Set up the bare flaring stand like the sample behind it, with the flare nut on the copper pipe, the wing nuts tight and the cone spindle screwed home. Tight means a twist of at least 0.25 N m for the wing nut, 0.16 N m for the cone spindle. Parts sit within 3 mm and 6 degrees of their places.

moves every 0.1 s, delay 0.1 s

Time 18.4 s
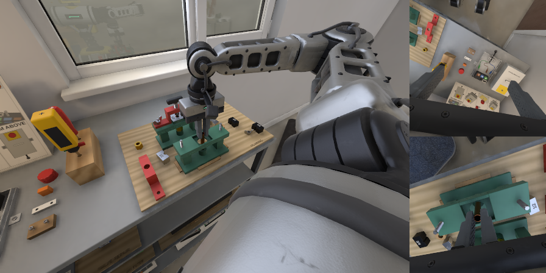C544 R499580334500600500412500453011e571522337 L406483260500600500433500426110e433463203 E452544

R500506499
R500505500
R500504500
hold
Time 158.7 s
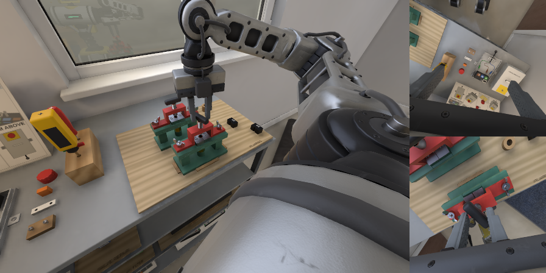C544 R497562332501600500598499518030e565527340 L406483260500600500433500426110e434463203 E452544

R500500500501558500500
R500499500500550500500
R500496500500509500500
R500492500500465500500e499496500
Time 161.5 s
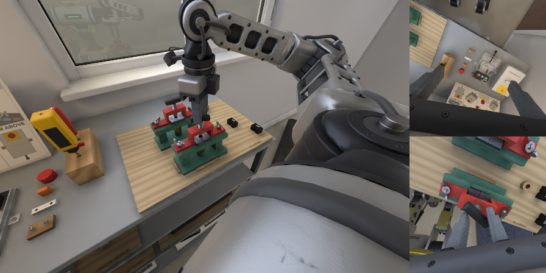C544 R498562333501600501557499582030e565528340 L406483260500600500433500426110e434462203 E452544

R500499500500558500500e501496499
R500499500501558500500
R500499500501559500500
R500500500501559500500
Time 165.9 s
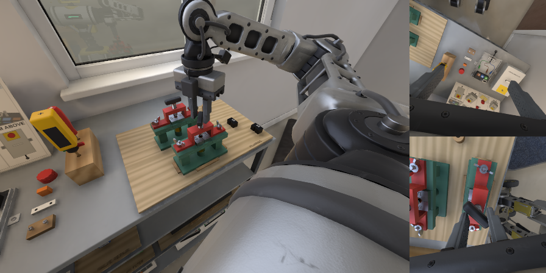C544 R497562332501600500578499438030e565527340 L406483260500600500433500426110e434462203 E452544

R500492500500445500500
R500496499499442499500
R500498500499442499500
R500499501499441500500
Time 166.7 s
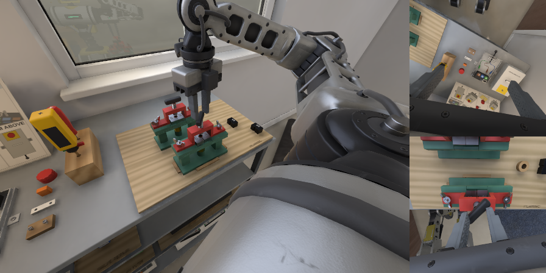C544 R497558333501600501561499579030e564527340 L406483260500600500433500426110e434463204 E452544

R500501500499441500500
R500500500499442500500
R501500500499442500500e500499499
R500500500499441500500
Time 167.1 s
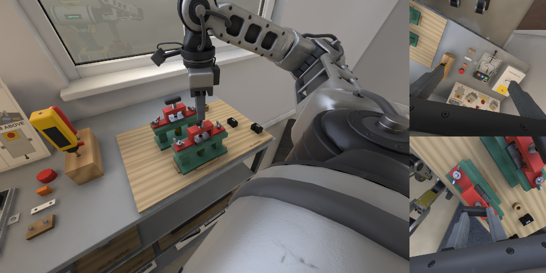C544 R497558333501600500465500594030e564528340 L406483260500600500433500426110e434463204 E452544

R500502500500441500500
R500506499500450500500
R500508500500491500500
R500509500500535500500
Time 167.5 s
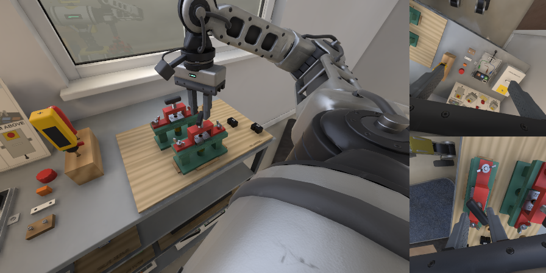C544 R497560333501600500411501546030e565529340 L406482260500600500433500426110e434463204 E452544

R500506500500555500500
R501502500501559500500e502497499
R501501500501559500500
R501500500500559500500
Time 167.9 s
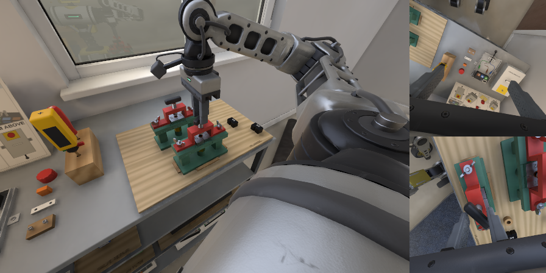C544 R497563333501600501472500596030e565529340 L406483260500600500433500426110e434462203 E452544

R501500500500559500500
R500500500501559500500
R500500500501558500500
R501500500501558500500e501497499
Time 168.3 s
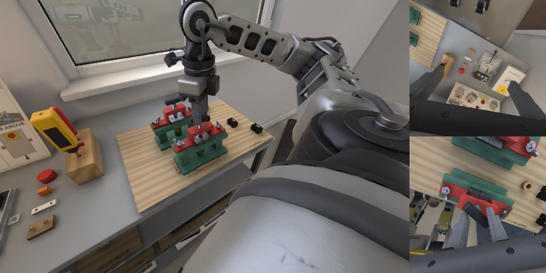C544 R497563333501600500557499582030e565529340 L406483260500600500433500426110e434463203 E452544

R500500500501559500500
R500499500501559500500
R500500500500558500500
R500500501501558500500
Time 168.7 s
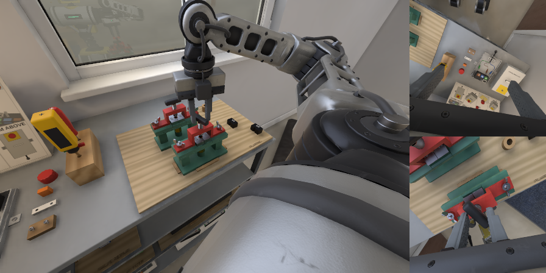C544 R497563332501600500600499507030e565529340 L406483260500600500433500426110e434462203 E452544

R500500501501559500500
R500500500501555500500e502496499
R501500500500534500500
hold
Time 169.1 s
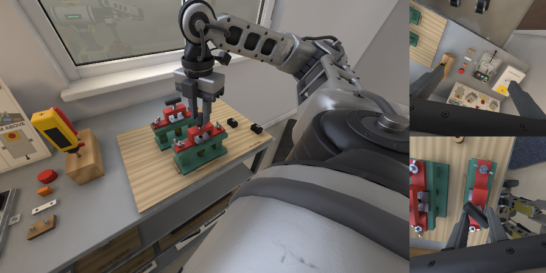C544 R497563332501600500573499432030e566528340 L406483260500600500433500426110e434462203 E452544

R500500500500502500500
hold
hold
R501495500500475500500
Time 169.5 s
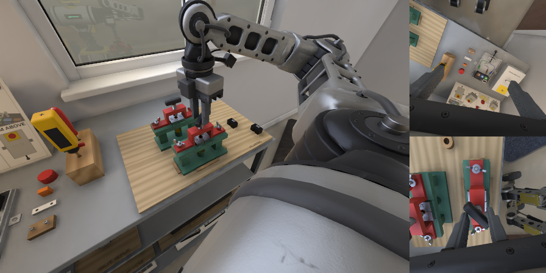C544 R497563333501600500570499428030e566528340 L406483260500600500433500426110e434462203 E452544

R501491500500450500500
R500492500499442500500
R499496500499441499500
R499498500500441499500
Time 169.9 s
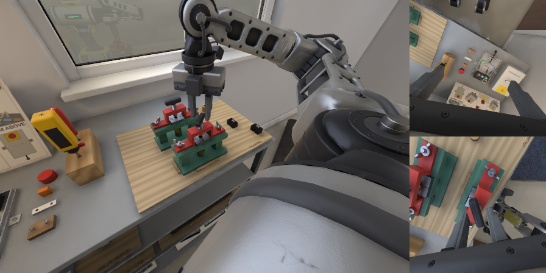C544 R497560333501600500598499480030e565528340 L406483260500600500433500426110e434462203 E452544

R500499499500442500500
R500500499499442500500
R500500500499441500500e500499499
R500499501499441500500
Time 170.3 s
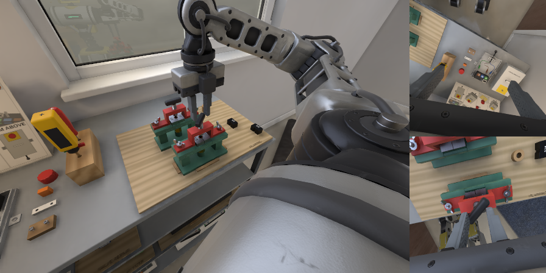C544 R497560332501600501577499564030e564529340 L406483260500600500433500426110e434462203 E452544

R500499500499442500500
R500500500499442500500
R500500500500441500500
R500500500500441500500
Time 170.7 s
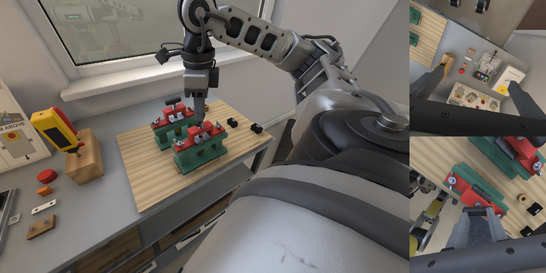C544 R497559333501600500498500600030e564529340 L406483260500600500433500426110e434463203 E452544

R500501500499442500500e500499499
R500503500499442499500
R500505500499450500500
R500508500500491500500
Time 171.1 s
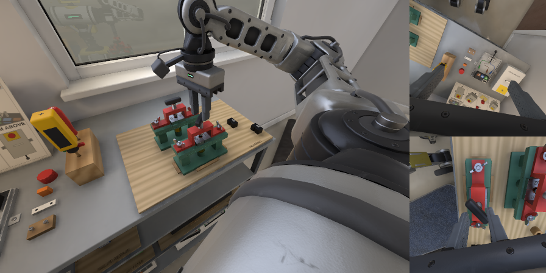C544 R497560333501600500421501561030e564529340 L406483260500600500433500426110e434463203 E452544

R501508500501535500500
R500505500501555500500
R500502500500559500500
R500501500500559500500e502497499
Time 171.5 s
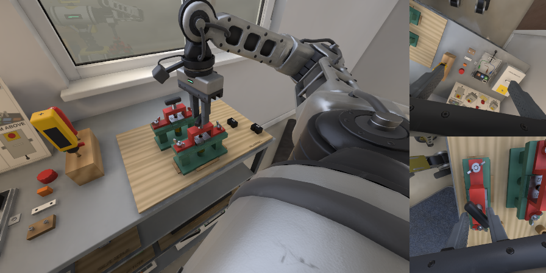C544 R497563333501600501442500581030e565530340 L406483260500600500433500426110e434463203 E452544

R501500500501558500500 Le500502501
R501500500501558500500
R500500500501559500500e502497499
R500500500501559500500
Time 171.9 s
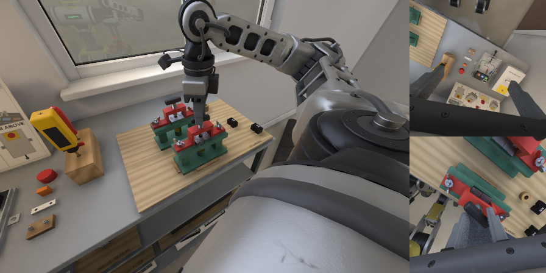C544 R497562333501600500526499596030e565529340 L406483260500600500433500426110e434463203 E452544

R500500500501559500500
R500500500501558500500
R500500500501558501500
R500500500501559501500
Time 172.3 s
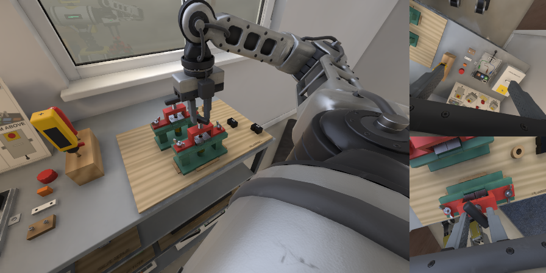C544 R497563333502600500592498540030e565529340 L406483260500600500433500426110e434463203 E452544

R500500500500559500500
R500500500500558500500
R500499500501550500500
R501495500500509500500e500496499
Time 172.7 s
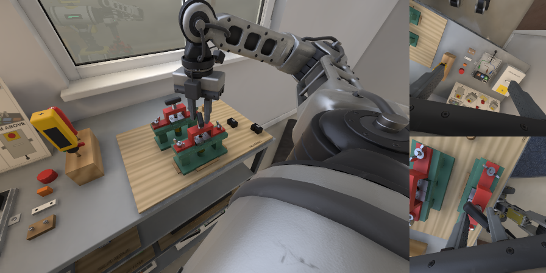C544 R497563332501600500584499445030e565529340 L406483260500600500433500426110e434463203 E452544

R501491500500465500500
R500492500499446500500
R500495500499442499500
R500498500500441499500
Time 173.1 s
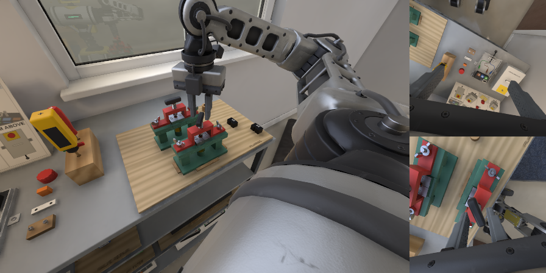C544 R497560332501600500598499480030e565528340 L406483260500600500433500426110e434463203 E452544

R500500499500441500500
R500500499499441500500e501499499
R500500500499442500500
R499500501499442500500
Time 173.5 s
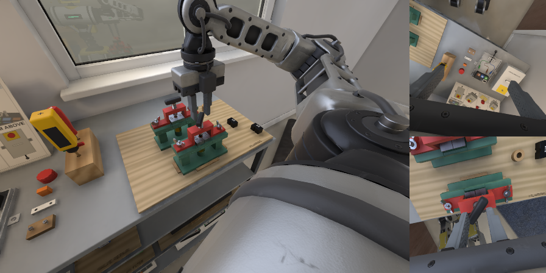C544 R498559332501600500569499572030e564527340 L406482260500600500433500426110e434463204 E452544

R499500500499441500500
R500500500499441500500
R501500500500442500500
R501500500500442500500e501499500
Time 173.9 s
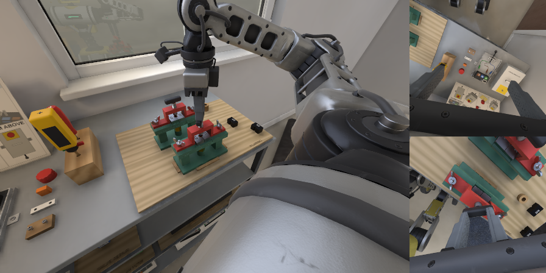C544 R497559333501600500487500599030e564529340 L406482260500600500433500426110e434463204 E452544

R501501500499442500500
R500503500499441500500
R501506500500448500500
R500507500500484500500
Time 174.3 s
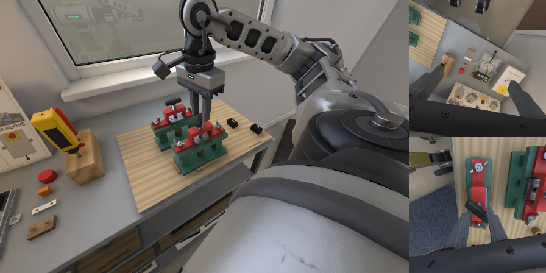C544 R498561333501600500415501553030e565530340 L406483260500600500433500426110e434463203 E452544

R500507500500522500500
R500505500500538500500
R500502500500541500500
R501501500500541500500
